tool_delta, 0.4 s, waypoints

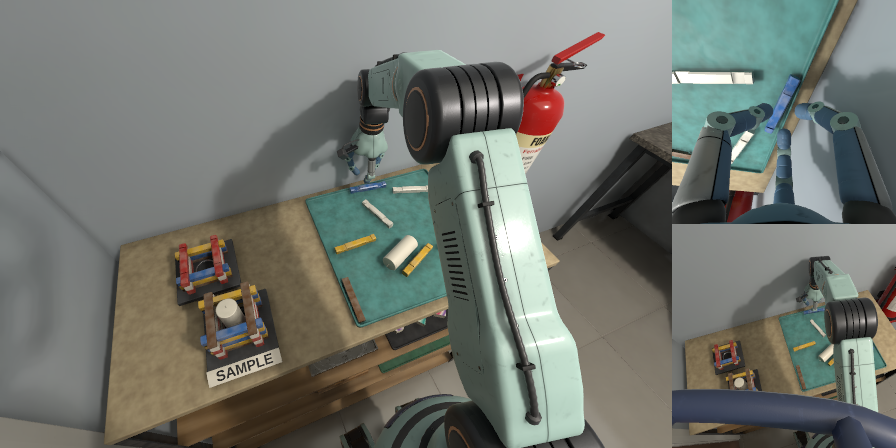R 82 563 645, -2 100 5, -16 -5 99, 30, tips 0 -23 147, 20 12 147, -19 12 146. Base. Head -22 51. Camera 1533, 0 77 63, 100 0 0

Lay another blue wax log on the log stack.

R486508530498499490499i499500499m500500500 B500500500 E504495
